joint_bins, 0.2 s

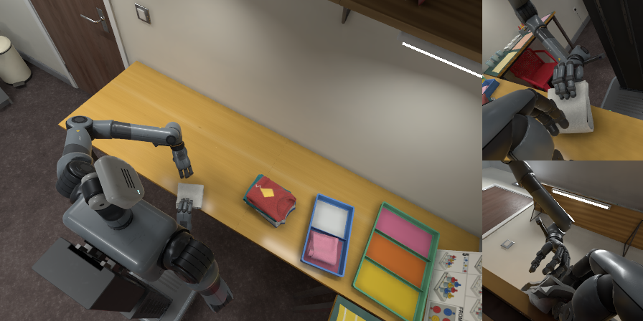R joints -6 27 -64 76 -137 -69 153, 327 23 831, 86 41 -30, 27 14 95, 5, tips 17 39 122, 25 61 125, 6 60 125, -13 56 122. L joints 45 60 -62 112 100 -68 -71, 433 117 903, 3 4 -100, 52 85 5, 44, tips 17 -17 123, 26 -77 125, 6 -77 124, -15 -77 121. Torso joints 739. Base. Camera -33 -331 2115, 48 16 -86, 49 -86 11

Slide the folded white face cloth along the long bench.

128 128 128 128 128 128 128 0 128 128 128 128 128 128 128 128 128 128 128 128 131 117 121 127 113 131 140 118 128 128 128 128 128 128 128 128 128 128 128 128 128 128 128 128
